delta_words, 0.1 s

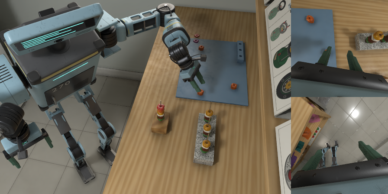R -421 812 454, 0 100 0, -78 0 -62, 110. L 219 940 872, 51 82 -26, -46 0 -89, 48. Base. Camera 1055, -3 76 65, 100 4 0

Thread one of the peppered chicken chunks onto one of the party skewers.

R right 0 tipaway 0 L right 12 down 25 away 32 tipaway 0 B500500500
